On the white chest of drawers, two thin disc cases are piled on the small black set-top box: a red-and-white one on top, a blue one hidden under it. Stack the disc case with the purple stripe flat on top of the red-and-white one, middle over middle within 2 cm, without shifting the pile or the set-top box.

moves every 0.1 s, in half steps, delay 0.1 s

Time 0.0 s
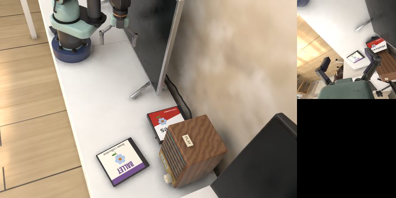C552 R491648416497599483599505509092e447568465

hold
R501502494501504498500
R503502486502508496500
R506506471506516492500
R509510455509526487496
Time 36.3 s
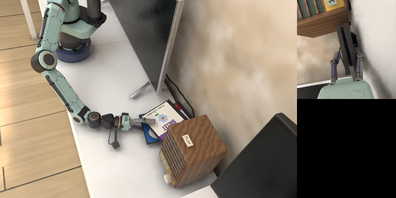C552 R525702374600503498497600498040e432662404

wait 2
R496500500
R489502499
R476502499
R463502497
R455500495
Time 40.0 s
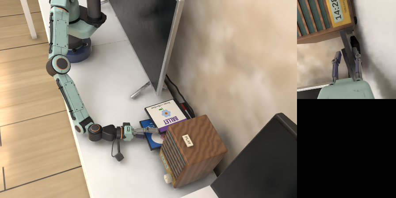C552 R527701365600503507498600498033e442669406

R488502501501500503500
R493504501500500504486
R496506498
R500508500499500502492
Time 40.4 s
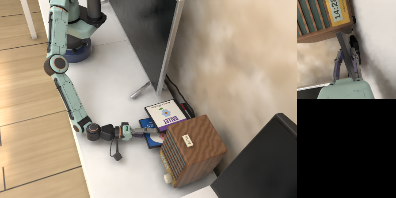C552 R526701365600504507496600498018e440668406

R500508500
R500506500
R500504500
hold
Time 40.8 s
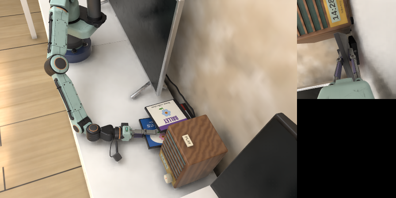C552 R526702365600505507495600498011e441668406

hold
R500500500500500500495
R500500500500500500495
R500500500500500500495
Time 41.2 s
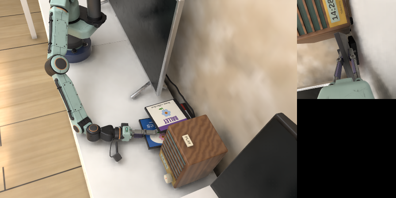C552 R526703365600505507495600497011e441669406

R500500500500500500495
R500500500500500500495
R498500504500500500495
R497500505500502500500
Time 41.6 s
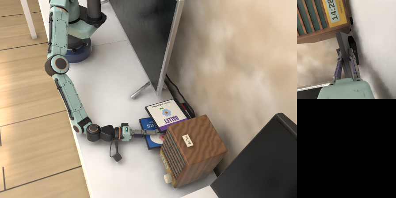C552 R526703365600505507495600497009e441669406

R495498511
R495498515500504500500
R494498517500506500500
R491500518501506498500
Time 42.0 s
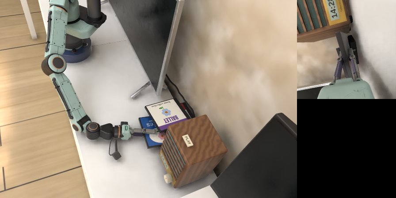C552 R525703367600505505495600497009e438666405

R491500518501506498500
R492500516
R495500515500504500500
R495500511
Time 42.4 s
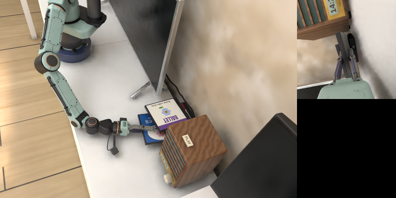C552 R524703370600504501496600497009e434663404

hold
hold
hold
R500496500500502500514
R500494500501502498519
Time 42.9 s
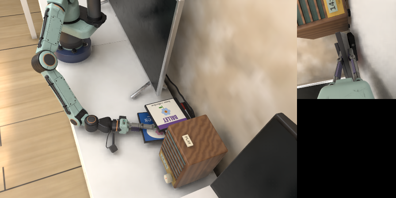C552 R523703371600505500495600497009e432662404

R500492500502500496500
R500492500503500495527
R500492500
R500492500
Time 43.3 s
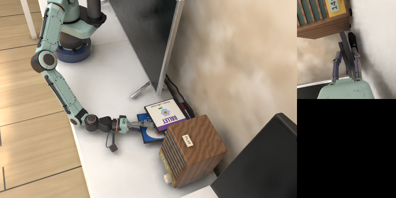C552 R523702371600503500497600498036e432662404

R502494501
R505496503
R508498506
R512500508
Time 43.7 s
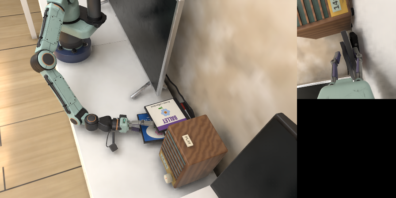C552 R523701371600502499498600498037e432662404

R513500509
R514500507
R513500509
R513500509
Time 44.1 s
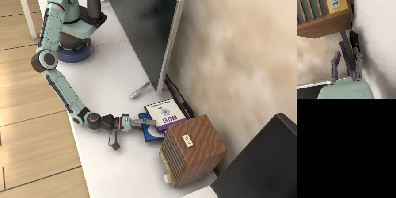C552 R525700373600502499498600498037e433661403

R512500508
R509500505
R505500503
hold
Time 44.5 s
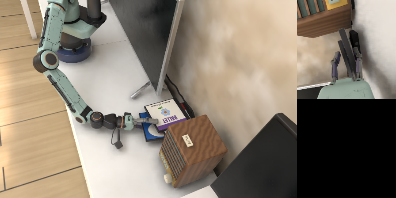C552 R528701374600502500498600498037e434661403

hold
hold
R498504499500500500504
R498506499500500500507
R498508499
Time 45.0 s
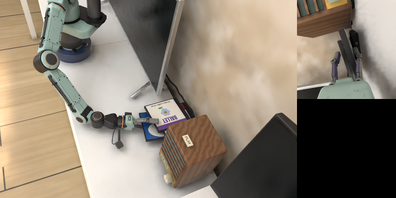C552 R528701374600502500498600498037e434661403

R498506499
R500504500
R504502502
R509500505
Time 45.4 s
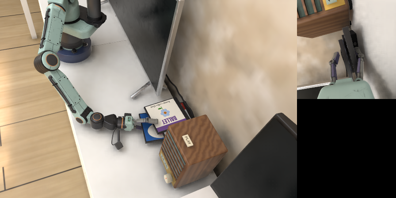C552 R527702374600502500498600498044e434663404

R512500506
R514500507
R512500506
R512500506
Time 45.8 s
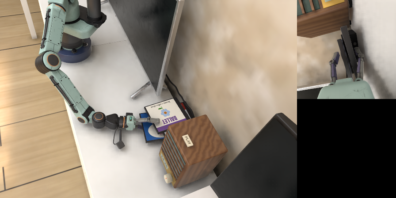C552 R529702375600502500498600498044e435663404

R512500506
R514500507
R514500507
R511498505
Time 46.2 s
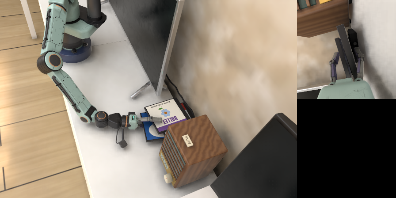C552 R531702376600502500498600498044e437663404

R509498505
R505500503
R504504502499500502500
R500504500
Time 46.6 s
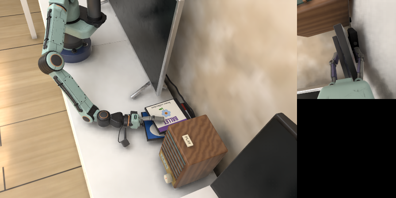C552 R533702377600502500498600498044e438663404

hold
hold
R494500499
R490498497500500500494
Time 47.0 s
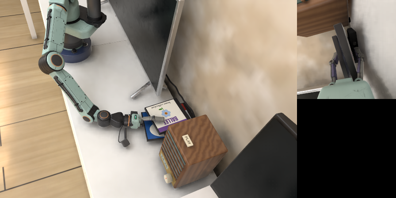C552 R533702377600503500497600498044e438663404

R492496498
R496494498501500498488
R500494500
R500494500
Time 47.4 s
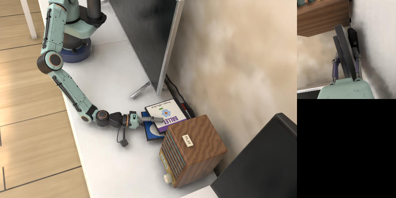C552 R532702377600503500497600498032e437662404

hold
R500496500501500498495
hold
hold
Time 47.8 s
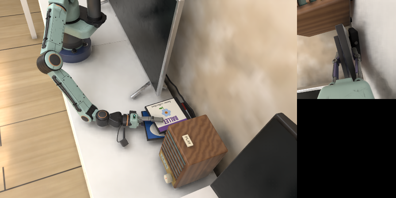C552 R532701377600502500498600498030e437662403

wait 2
R502500501
R505500503
R509500505
R511500505
R512500506
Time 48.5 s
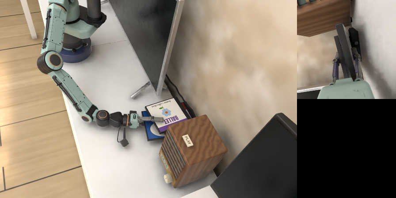C552 R532701377600502499498600498030e437662404

R511500505
R511498505
hold
R505498503502498501500
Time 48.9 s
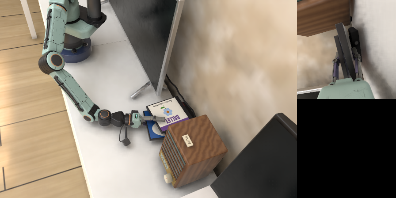C552 R534701377600502499498600498030e438663404

hold
hold
R502500501500500500500
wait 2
R500500500500500500505
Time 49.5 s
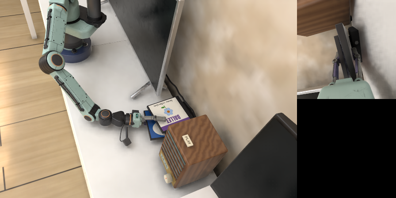C552 R534701378600502500498600498029e438662404

R500500500500500500508
R498502499
R498504499499500502514
R498506499
R498506499
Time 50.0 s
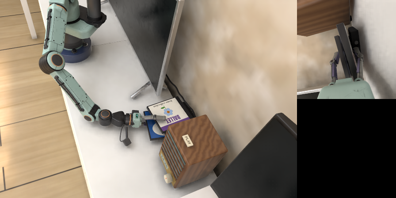C552 R534701378600502500498600498044e438662404

R493506501
R488504501
R484502501
R484498501500500500494
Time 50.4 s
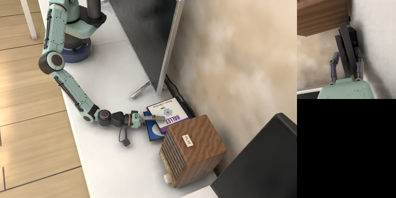C552 R533702378600503500497600498044e438663404

R489496499
R496494500500500500488
R498492499
R500492500503500499500
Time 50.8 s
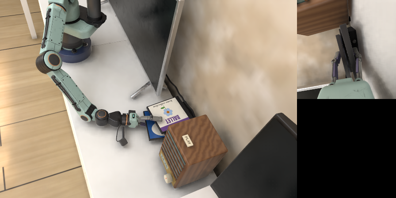C552 R531702378600503500497600498032e436662403

hold
R500498500501500498500
hold
R500500500500500500495
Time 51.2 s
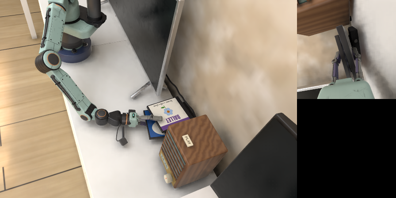C552 R531701378600502500498600499032e436661403

R500500500500500500500
hold
hold
hold
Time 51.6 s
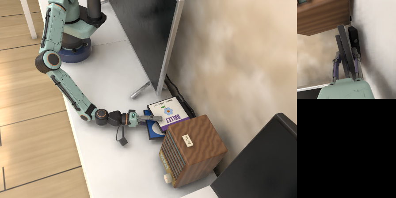C552 R531701378600502500498600499029e436661403

R503500499
R505500498
R510500498
R513498497
R517498497
